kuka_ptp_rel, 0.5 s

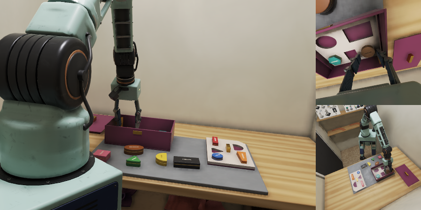R joints -29 45 8 94 -17 23 17, 550 353 65, 29 18 -94, -53 85 0, 60. Torso joints 380. Camera -179 -395 397, 75 62 -24, 65 -76 7

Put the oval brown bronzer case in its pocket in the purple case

PTP_REL {A1 11.44, A2 -11.56, A3 8.43, A4 11.92, A5 2.32, A6 4.08, A7 -12.69}
